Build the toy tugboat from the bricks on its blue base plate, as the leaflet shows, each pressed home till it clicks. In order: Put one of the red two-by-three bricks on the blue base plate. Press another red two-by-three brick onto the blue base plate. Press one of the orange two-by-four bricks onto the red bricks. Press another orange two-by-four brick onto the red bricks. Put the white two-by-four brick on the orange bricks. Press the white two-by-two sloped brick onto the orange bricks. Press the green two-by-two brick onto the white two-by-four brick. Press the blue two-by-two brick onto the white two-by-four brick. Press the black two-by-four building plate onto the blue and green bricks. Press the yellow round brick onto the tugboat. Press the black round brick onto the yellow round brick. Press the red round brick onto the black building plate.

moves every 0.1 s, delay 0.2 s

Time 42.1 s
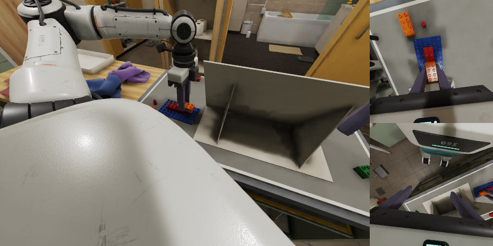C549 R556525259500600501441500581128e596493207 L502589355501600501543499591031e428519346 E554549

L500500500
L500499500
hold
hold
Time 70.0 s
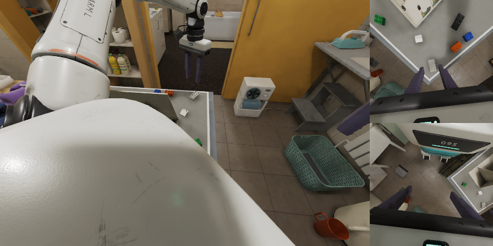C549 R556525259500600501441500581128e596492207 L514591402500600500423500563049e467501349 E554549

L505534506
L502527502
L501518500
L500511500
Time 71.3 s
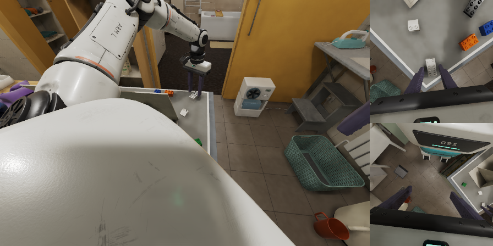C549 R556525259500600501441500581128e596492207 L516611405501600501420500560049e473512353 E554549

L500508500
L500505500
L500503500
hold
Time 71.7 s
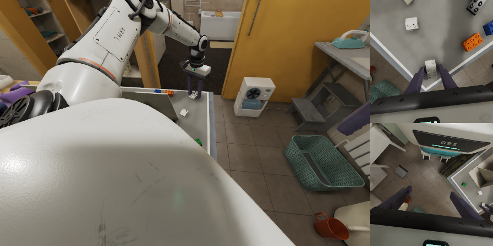C549 R556525259500600501441500581128e596492207 L516615405501600501420500560049e473513354 E554549

L500500500
L500500500500500500460
L500500500500500500460
L500500500500500500460
hold
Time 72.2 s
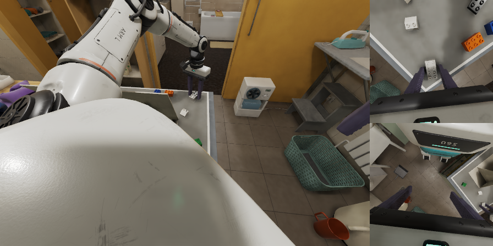C549 R556525259500600501441500581128e596492207 L517616405501600501420500560049e474514354 E554549

L500500500500500500460
L500500500500500500490
L500500500500500500490
L500500500500500500490
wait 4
L500496500
L500491500
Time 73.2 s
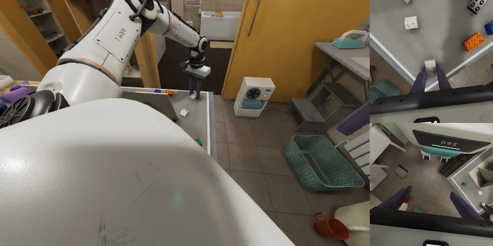C549 R556525259500600501441500581128e596492207 L517616405501600501420500560031e474514354 E554549

L499483499
L499476499
L496467499500501500500
L490463499499502501500
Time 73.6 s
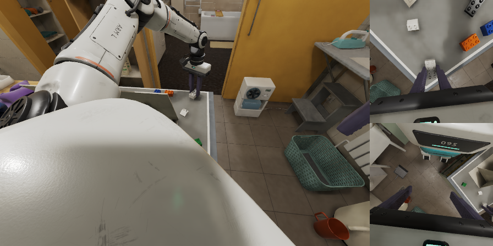C549 R556525259500600501441500581128e596492207 L516609405501600501420500560031e471510353 E554549

L478469498499505501500
L465479497500507500500
L459489496500509500500e460491494
L457496496500510501500
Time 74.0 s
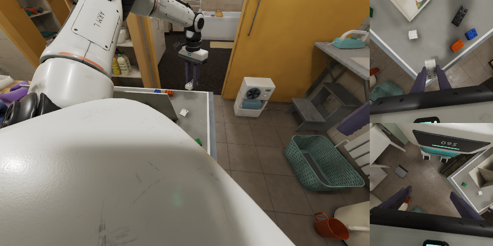C549 R556525259500600501441500581128e595492207 L507595404501600501424500565031e460503351 E554549

L456499496499510501500
L456499496499509501500
L456499495500509501500e461507490
L456500496500510501500
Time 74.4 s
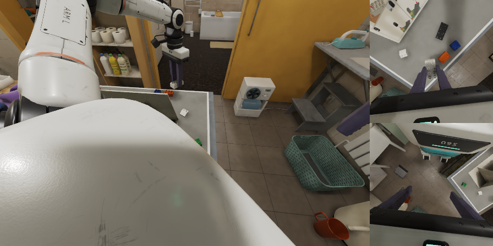C549 R556525259500600501441500581128e596492207 L488594402501600501434500576031e442504347 E554549

L456500496499510501500e466507487
L455500495499510501500
L455499495500510501500e477494483
L455499496500509501500
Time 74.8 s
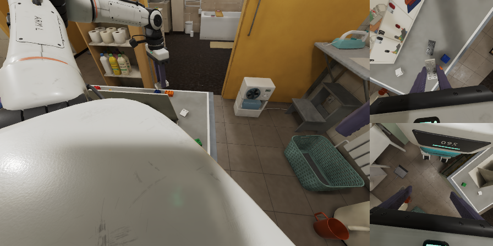C549 R556525259500600501441500581128e596493207 L469595400502600500447501585031e426508342 E554549

L455498497500509501500
L456499496500510501500
L456499495500510501500
L455498496500509500500
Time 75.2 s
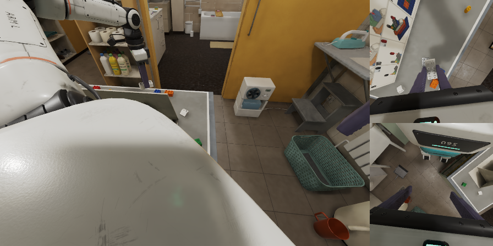C549 R556525259500600501441500581128e596492207 L450594399501600500460500592031e418504334 E554549

L455498496500509500500
L456499496500510501500e491495487
L456499496500510501500
L456499496500510500500
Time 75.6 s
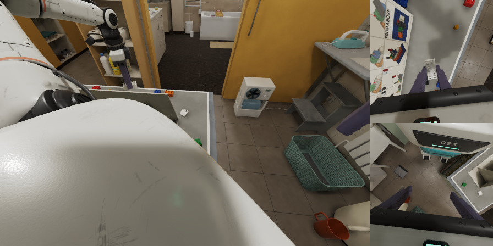C549 R556525259500600501441500581128e596492207 L433593397502600500472500596031e414502329 E554549

L456499496500510500500
L456500496500509501500
L456499496500509501500
L456499495500510501500
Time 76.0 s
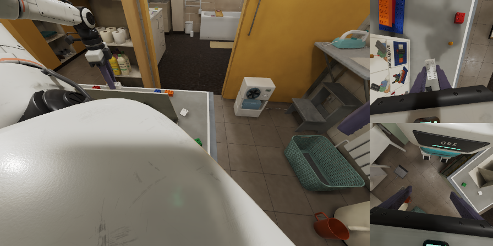C549 R556524259500600501441500581128e596492207 L413593395502600500487500599031e410502324 E554549

L456499495500510501500e495506497
L456499496500510501500
L456499495500510501500
L457500492500509500500
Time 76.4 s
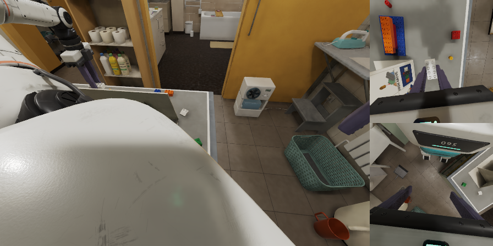C549 R556524259500600501441500581128e595492207 L391592393501600500503500600031e406506321 E554549

L460501485500508500500
L465501477500507501500e491499486
L473501468
L481502461500502501500
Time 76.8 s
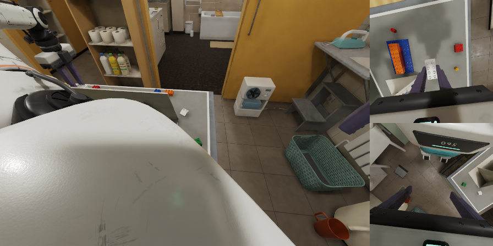C549 R556524259500600501441500581128e596492207 L376592388502600500515500599031e403510320 E554549

L486503458
L487503458
L488504459e493489468
L489507461
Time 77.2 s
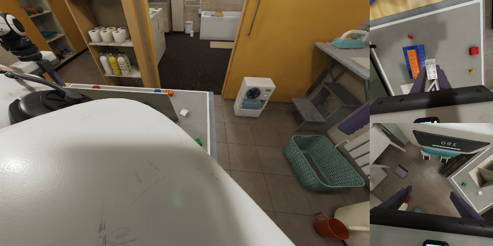C549 R556524259500600501441500581128e595492207 L367594369501600500518500598031e396504303 E554549

L492512470
L496516481
L499515492
L500510498
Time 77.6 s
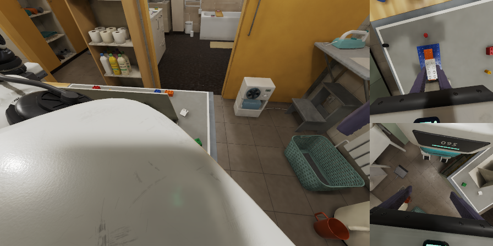C549 R556525259500600501441500581128e596492207 L364598357501600500518499598031e395502294 E554549

L500505500
hold
hold
L501501501
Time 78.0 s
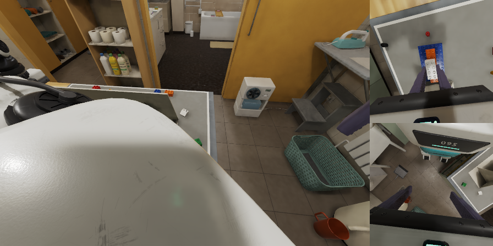C549 R556525259500600501441500581128e596492207 L363602355501600500518500598031e394504293 E554549

L501502502
L501503503500501500500
L501503503
hold
hold
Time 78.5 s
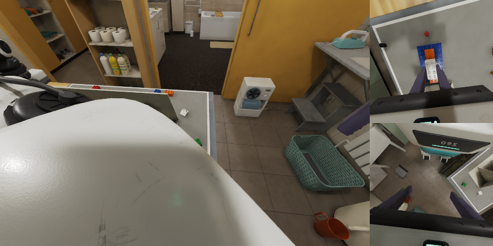C549 R556525259500600501441500581128e596492207 L364603356501600500519500598031e394505294 E554549

L500500500
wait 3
L499500500
hold
L500501500
L500501500
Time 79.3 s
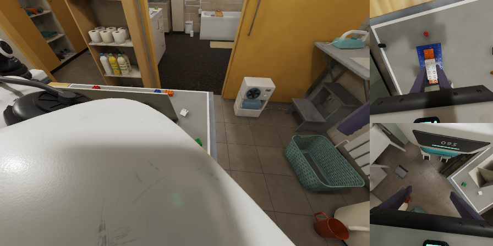C549 R556525259500600501441500581128e596492207 L364603356501600500518500598031e394505294 E554549

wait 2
L500501500
L500502500
L500503500
L500505500
L500506500
L500508500
L500509500
L500510500
hold
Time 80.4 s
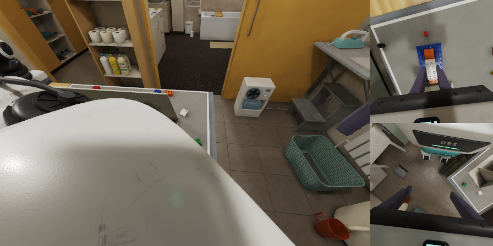C549 R556525259500600501441499581128e595492207 L363604357501600501518499598031e393506294 E554549

L500510500
hold
hold
L500506500
L500504500
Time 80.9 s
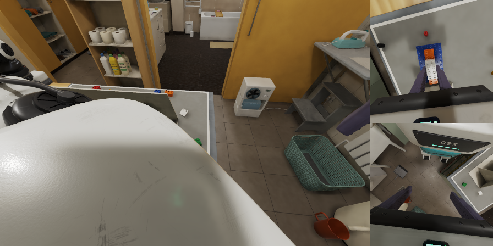C549 R556525259500600501441499581128e595492207 L363604357501600500518499598031e393506294 E554549

L500502500
L500500500
L500499500
L500498500e502497502
L500498500
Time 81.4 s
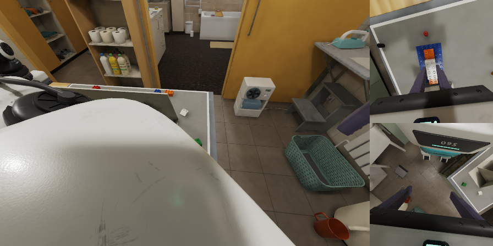C549 R556525259500600501441500581128e596492207 L364604356501600500518500598031e393506294 E554549

hold
hold
hold
L500501500
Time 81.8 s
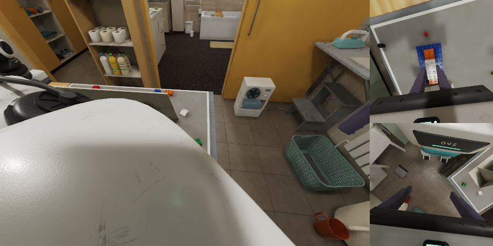C549 R556524259500600501441500581128e595492207 L364604356501600500519500598031e394505294 E554549

L500502500500500500518
L500502500
hold
hold
hold
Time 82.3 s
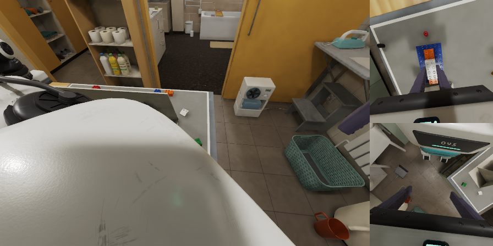C549 R556524259500600501441500581128e595492207 L364604356501600500519500598031e394505295 E554549

hold
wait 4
L500496500
L500491500
L501484501
